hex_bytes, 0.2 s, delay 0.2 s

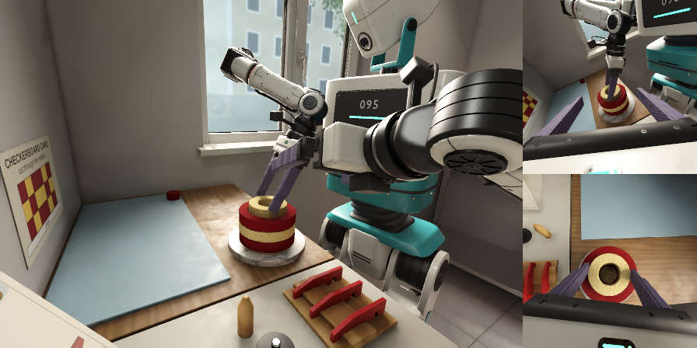R 21 228 587, -42 90 -13, -30 0 96, 98. L 95 107 413, -27 38 88, 96 19 21, 128. Base. Camera 1209, 1 26 96, 100 -2 0

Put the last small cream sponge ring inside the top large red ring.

7F88048118008008001EC800800800800800800000800800800
